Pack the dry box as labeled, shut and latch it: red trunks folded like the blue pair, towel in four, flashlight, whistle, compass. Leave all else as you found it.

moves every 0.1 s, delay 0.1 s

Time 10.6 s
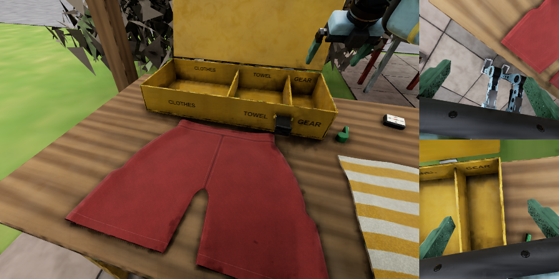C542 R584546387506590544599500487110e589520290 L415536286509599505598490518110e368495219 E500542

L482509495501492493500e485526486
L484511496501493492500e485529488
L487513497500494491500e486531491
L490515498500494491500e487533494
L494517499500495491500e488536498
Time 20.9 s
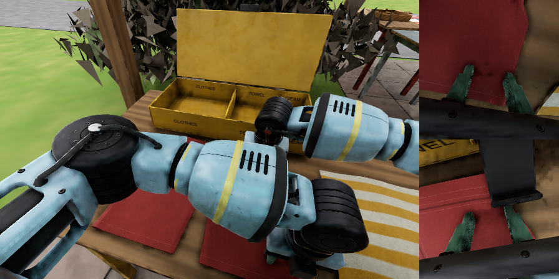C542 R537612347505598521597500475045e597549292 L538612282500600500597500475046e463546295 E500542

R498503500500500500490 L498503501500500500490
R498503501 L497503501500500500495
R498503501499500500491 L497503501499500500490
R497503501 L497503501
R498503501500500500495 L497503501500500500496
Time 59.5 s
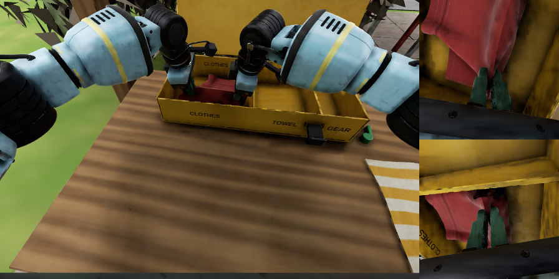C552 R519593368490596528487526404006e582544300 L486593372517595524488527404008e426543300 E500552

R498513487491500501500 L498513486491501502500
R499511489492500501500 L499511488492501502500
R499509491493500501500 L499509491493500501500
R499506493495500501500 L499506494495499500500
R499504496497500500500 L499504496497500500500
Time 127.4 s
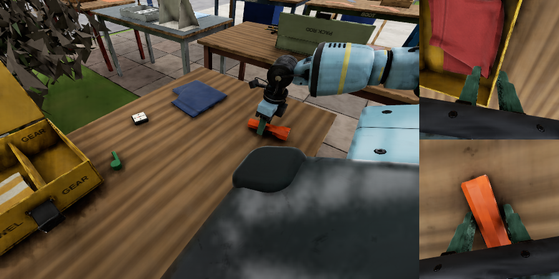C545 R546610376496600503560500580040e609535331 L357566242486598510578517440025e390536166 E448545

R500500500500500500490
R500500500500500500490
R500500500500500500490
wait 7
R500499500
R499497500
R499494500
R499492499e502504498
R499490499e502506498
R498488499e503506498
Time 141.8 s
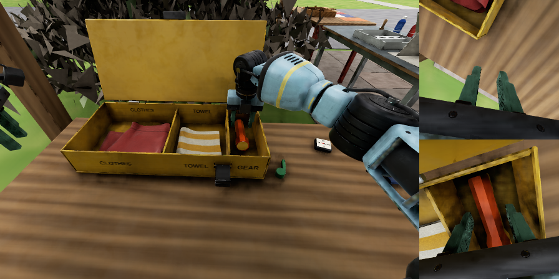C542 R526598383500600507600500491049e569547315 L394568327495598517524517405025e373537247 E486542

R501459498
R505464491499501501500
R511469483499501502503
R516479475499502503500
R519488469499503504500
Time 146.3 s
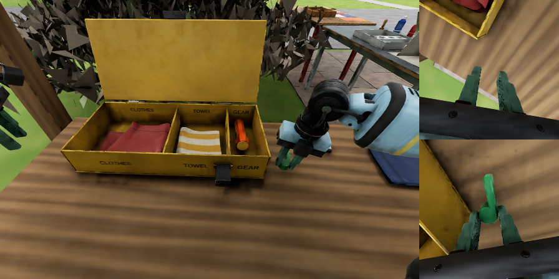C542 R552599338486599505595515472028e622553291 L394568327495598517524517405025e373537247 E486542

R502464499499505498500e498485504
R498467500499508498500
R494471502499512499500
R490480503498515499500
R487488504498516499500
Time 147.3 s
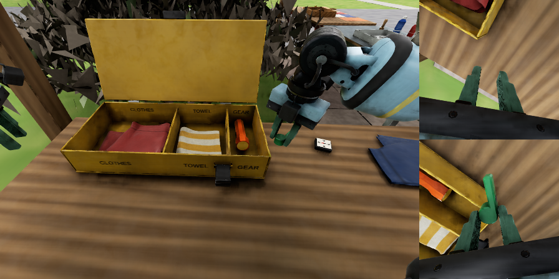C542 R543579341493600505571509431028e612545301 L394568327495598517524517405025e373537247 E486542

R485499504499517499500
R484499504499517499500
R483499504498517499500
R484499504498517499500
R484500503499517499500
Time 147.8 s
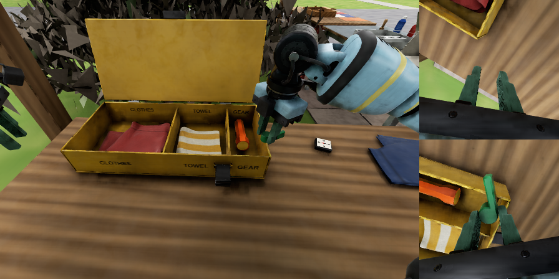C542 R534578343496600504546505411028e603544306 L394568327495598517524517405025e373537247 E486542

R484500503499517499500
R484499504499517499500e484494507
R484499504499517499500e485489506
R484499504499516499500e484487506
R487499503499514500500e486491505
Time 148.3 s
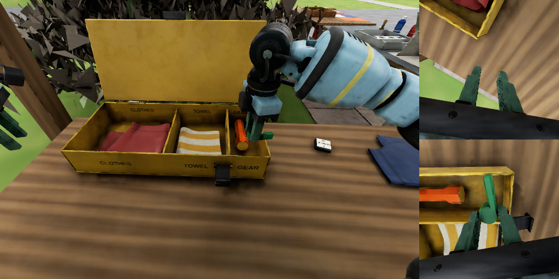C542 R526578345499600502518502402028e594542310 L394568327495598517524517405025e373537247 E486542

R490499502499511500500
R493500502499508500500
R495501501499505500500
R497500501500503500500
R499500500
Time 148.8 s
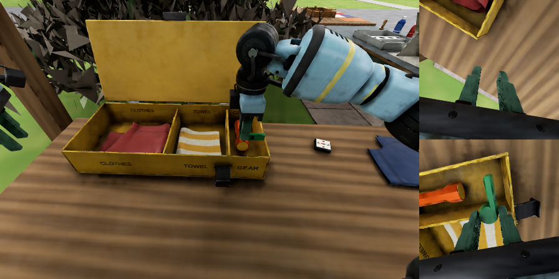C542 R521579346500600500498500400028e589540312 L394569327495598517524517405025e373538247 E486542

hold
hold
R500503499499500500500
R500507499
R501512499498500500500
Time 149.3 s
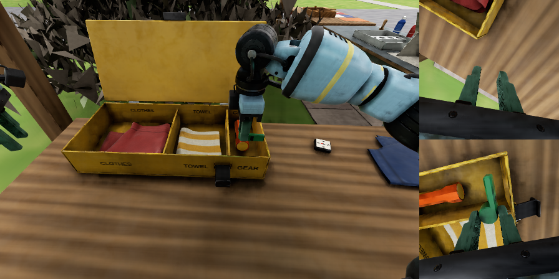C542 R521580346500600500498500400028e589541312 L394569327495598517524517405025e373538247 E486542

R501517498497500500500
R501522498496500500500
R501526497496500500500
R500528497496500500500
R500529498497500500500
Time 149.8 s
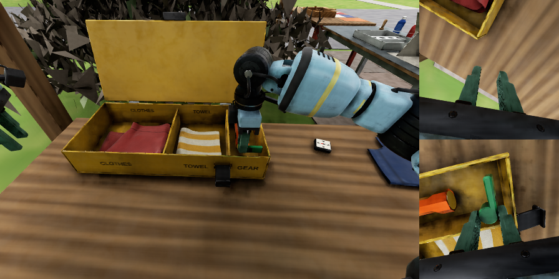C542 R521591345500600494498494400028e589546312 L394569327495598517524517405025e373538247 E486542

R500529498498500500500
R500528498
R500524499499500500500
R500519499
R500514499
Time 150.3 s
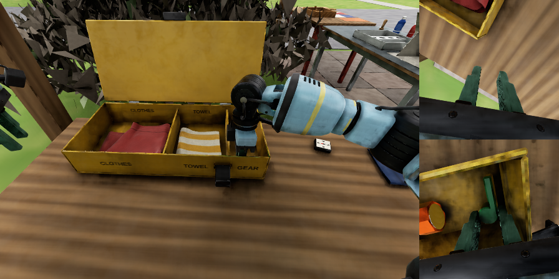C542 R521605344500599490498490401028e589553311 L394569327495598517524517405025e373538247 E486542

R501509500500500500515
R501504501500500500505
R500502502
R500501500500500500496
R500500502
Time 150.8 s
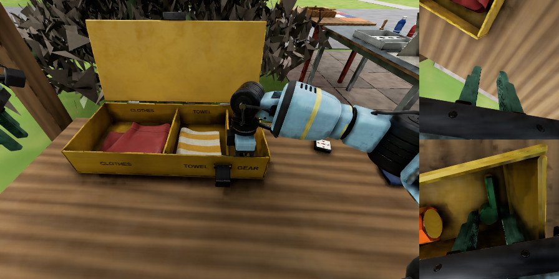C542 R522609345501599490497490401033e588555311 L394569327495598517524517405025e373538247 E486542

hold
hold
hold
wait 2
R500495500
R500488500
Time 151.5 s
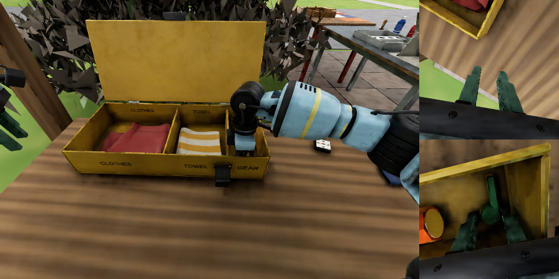C542 R522609345500600490497490401035e588555311 L394569327495598517524517405025e373538247 E486542

R500480500
R500474500501500500500
R500465501
R500459501501499500500
R502455501501499500500e500476502
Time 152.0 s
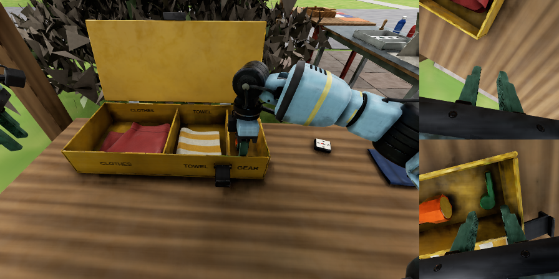C542 R522595345500600491497491400035e588550312 L394569327495598517524517405025e373538247 E486542

R505457502501498500505e502475500
R517467505501492500500e511476496
R530478509502486501506e519481493
R538491512501484500500e523491491
R538496513501483500503
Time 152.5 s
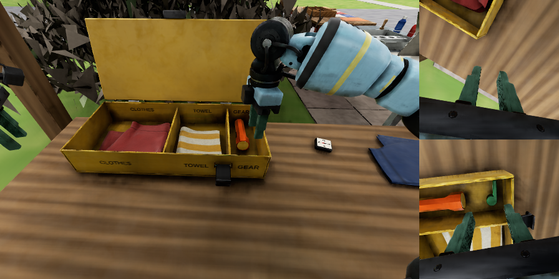C542 R531576348500600494512494401045e593537310 L394568327495598517524517405025e373537247 E486542

R537502512501483500500
R537502512501483501505
R537504512500483501500
R537505512501483500504
R537505512501483500500
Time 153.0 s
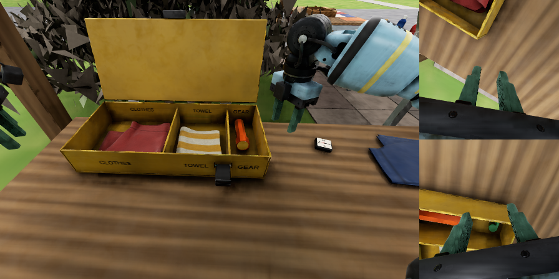C542 R551577355501600496543496410057e604537305 L394568326495598517524518405025e373537247 E486542

R537504512501483500504
R536503512501483500500
R536503512501483501505
R536504512501483501500
R536504512501483500504
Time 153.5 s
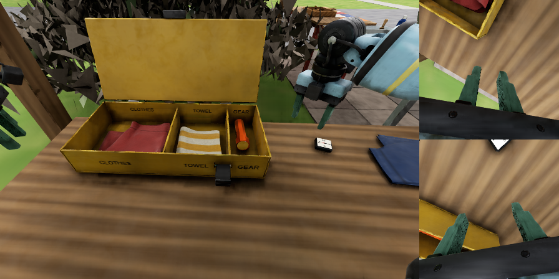C542 R571579361501600498570498428066e613539300 L394568326495598517524517405025e373537247 E486542

R536504512501483500500
R537505512501483500504e508498493
R538509512501483500500
R536513511501484500500
R528525508501487500500
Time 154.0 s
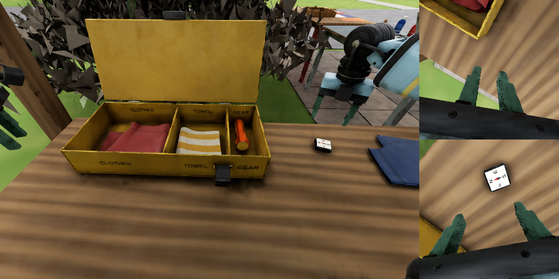C542 R591583368500600500589499454074e617539297 L394568327495598517524517405025e373537247 E486542

R519535506501491500500
R510541503
R503542501500499500505
R500538500
R499531500500500500497
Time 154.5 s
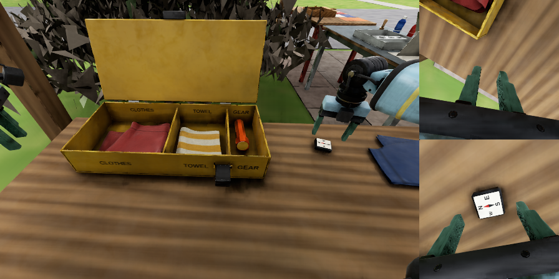C542 R598603370500600500593500464079e618546296 L394568327495598517524517405025e373537247 E486542

R499521500
R499514500
R500507500
hold
hold
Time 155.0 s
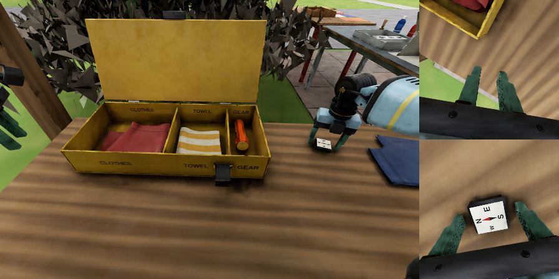C542 R598611370500600500593500464076e618550296 L394568327495598517524517405025e373537247 E486542

hold
hold
hold
R500500500500500500481
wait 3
R499500500500500500481
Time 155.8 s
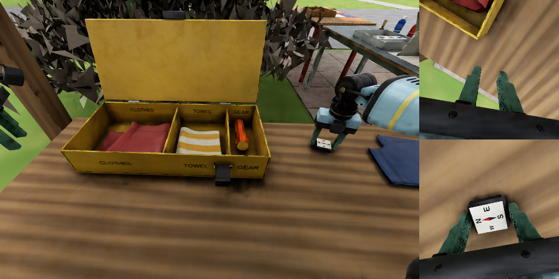C542 R598611370500600500593500464057e618550296 L394568327495598517524517405025e373537247 E486542

hold
hold
hold
R500500500500500500490
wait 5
R500495500
R499490500
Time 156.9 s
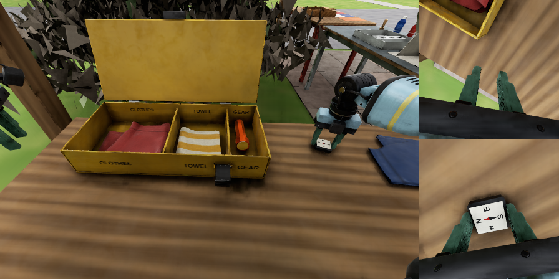C542 R597611370500600500593500464051e618550296 L394568327495598517524517405025e373537247 E486542

R498483500
R498478499500499500500
R497471499
R496465499500499500500
R495462499500499500500
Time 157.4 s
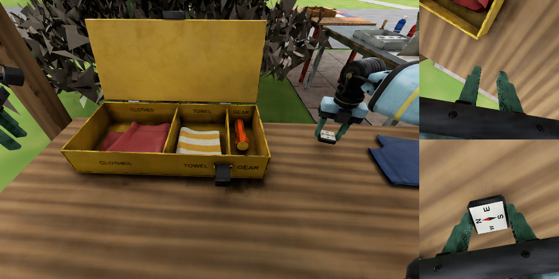C542 R596599370500600500594500465051e618547296 L394568327495598517524517405025e373537247 E486542

R495462498500499500500e499483501
R489466497500498500500
R481472496500497500500
R472481494500495500500
R467486493500495500500
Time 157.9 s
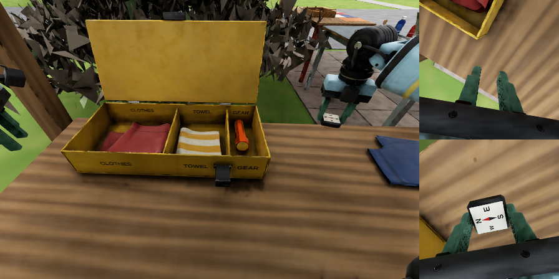C542 R589582368500600501595500469051e617540297 L394569327495598517524517405025e373537247 E486542

R464493493499495500500
R462496493499495500500
R462499493500495500500
R462500493500495501500
R463501493500495501500
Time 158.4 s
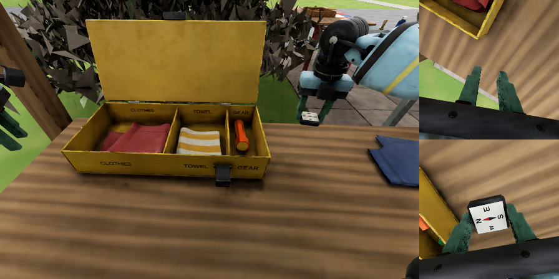C542 R570579364500600501598500478051e612539301 L394569327495598517524517405025e373537247 E486542

R462501492500495500500
R462501492500495500500e484497510
R462501493500495500500
R463500493500495500500
R463500492500495500500
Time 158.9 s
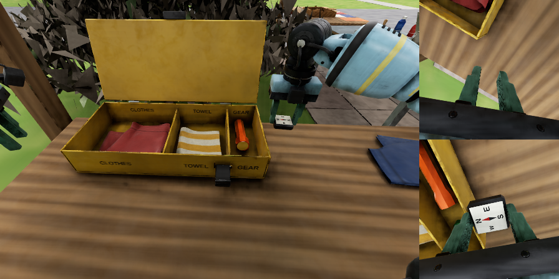C542 R549579360500600501599500487051e604538306 L394568327495598517524517405025e373537247 E486542

R462501492500495501500
R463501493500495501500
R469500494500496500500
R475500495500497500500
R483500497500498500500
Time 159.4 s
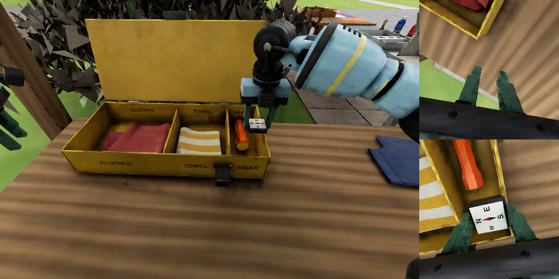C542 R531579356500600501600500496051e593539311 L394568327495598517524517405025e373537247 E486542

R489500498500498500500
R494500499
hold
hold
hold
R501503500
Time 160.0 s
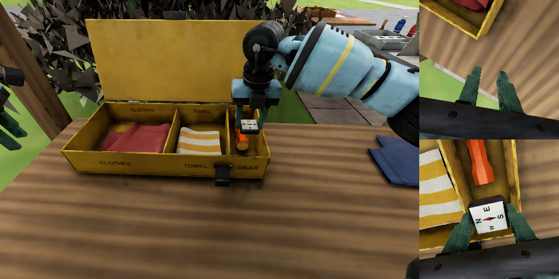C542 R526579355500600501600500498051e589539312 L394568327495598517524517405025e373537247 E486542

R501506500
R500511500
R500514500
R500519500
R501522500
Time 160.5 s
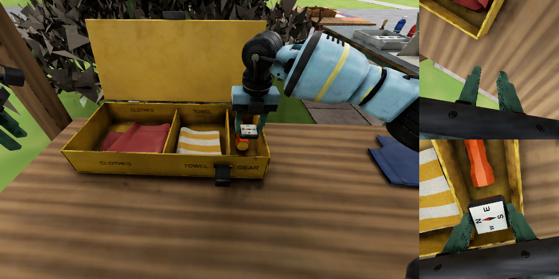C542 R526585355500600501600500498051e589541312 L394568327495598517524517405025e373537247 E486542

R501524500
R500523500
R500521500
R500517500
R500512500e501502500
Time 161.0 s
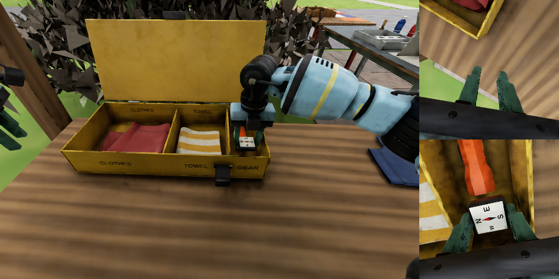C542 R527597355500600500600500498051e590546311 L394568327495598517524517405025e373537247 E486542

R500508500
R500506500
R500507500
R500508500
R500508500
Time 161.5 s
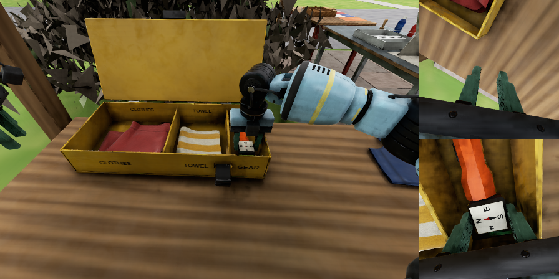C542 R527601355500600501600500498051e590547311 L394568327495598517524518405025e373537247 E486542

R500508500
R500508500
R499508500
R499508500
R500508500
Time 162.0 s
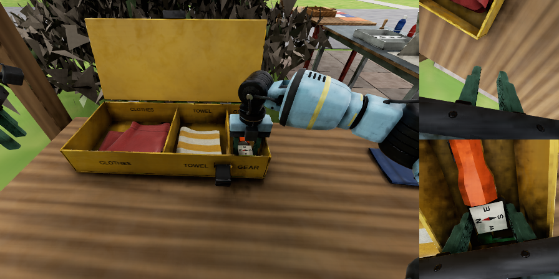C542 R526605355500600501600500498051e590549311 L394568326495598517524517405025e373537247 E486542

R500507500
R500504500
hold
hold
R501501500500500500514
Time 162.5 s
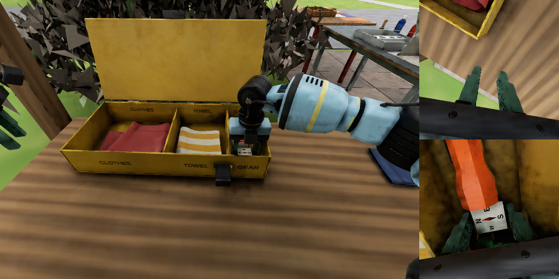C542 R526608355500600501600500498051e590551311 L394568326495598517524517405025e373537247 E486542

R501501500500500500508
hold
hold
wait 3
R500499500
R500496500
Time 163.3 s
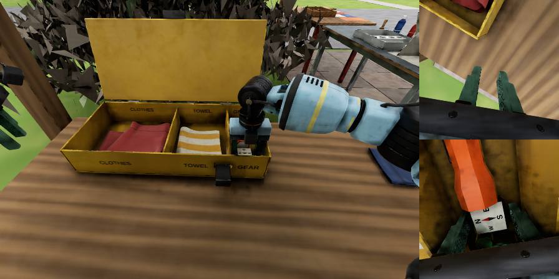C542 R527608355500600501600500498059e590551311 L394568326495598517524517405025e373537247 E486542

R500491500
R500483499
R500476499
R500468500
R500463500
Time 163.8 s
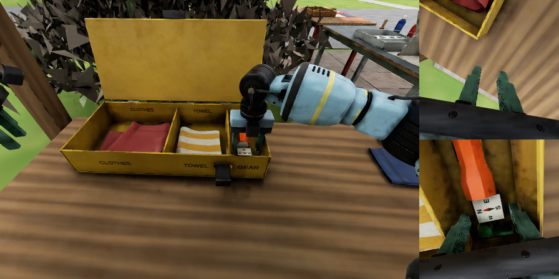C542 R527600355500600501600500498059e591548311 L394568326495598517524517405025e373537247 E486542

R500460500
R500461501
R499467500
R499473500
R500481500
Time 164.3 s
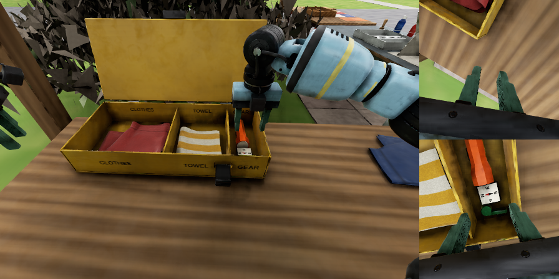C542 R526580355500600501600500498059e590539312 L394568327495598517524517405025e373537247 E486542

R501488500
R500495500
hold
hold
hold
R500500497500502500497
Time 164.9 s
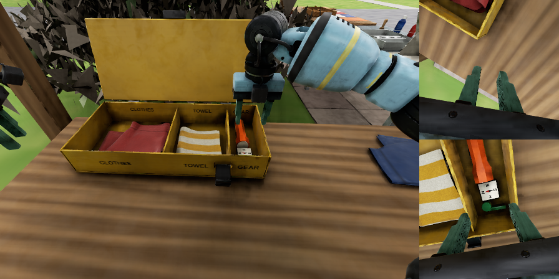C542 R527575355500600501600500498059e589536312 L394568326495598517524517405025e373537247 E486542

R499500494501504500489
R498500490502507499500
R497500486502509499486
R496500481503512499500e507496497
R496501477504514499486
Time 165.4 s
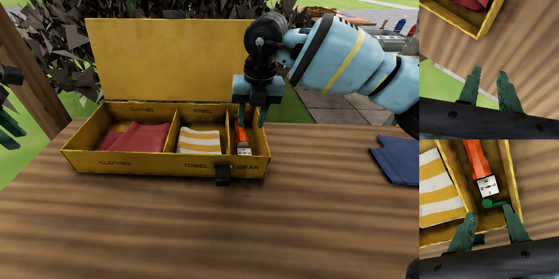C542 R526575350501600503599499488034e591536311 L394568326495598517524517405025e373537247 E486542

R495501474504515499500
R495502474503515499489
R495499475504515500500
R494500476504516501500
R493502478504515503500
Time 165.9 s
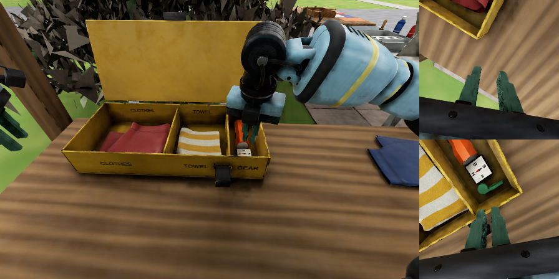C542 R523577339504599509593500464009e594537310 L394569327495598517524517405025e373538247 E486542

R492504481504514505491
R491505483504514506500
R490505485504513507500
R489505486505512509500
R489506488505512510500
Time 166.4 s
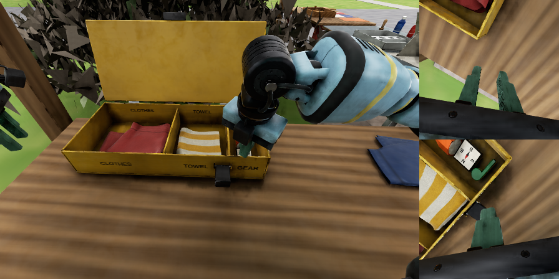C542 R519579327499598518578512439000e595538310 L394569327495598517524517405025e373538247 E486542

R489506489505512510500e504503498
R489506489505511510500e502503499
R489506489505511510500e502505499
R490506489505511509500
R491504491505510508500
